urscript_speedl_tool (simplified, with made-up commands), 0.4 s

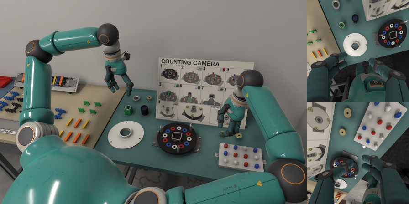R 205 646 568, -23 97 7, 22 12 -97, 18, tips 0 -18 145, 12 17 147, -12 17 147. L -178 528 702, 0 100 0, 82 0 -57, 52, tips 0 35 146, 12 -34 147, -12 -34 147. Base. Camera 789, -6 65 76, 100 9 0

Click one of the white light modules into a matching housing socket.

right: speedl(in_tool([0.106, 0.088, -0.005, -0.17, 0.36, 0.21]), a=5)
right: rq_move(218)
right: set_thumb([0.000, 0.000, 0.000])
right: set_index([0.000, 0.000, 0.000])
right: set_middle([0.000, 0.000, 0.000])
left: speedl(in_tool([0.000, 0.000, 0.000, 0.00, 0.00, 0.00]), a=5)
left: rq_move(150)
left: set_thumb([0.000, 0.000, 0.000])
left: set_index([0.000, 0.000, 0.000])
left: set_middle([0.000, 0.000, 0.000])
set_base([0.000, 0.000, 0.000])
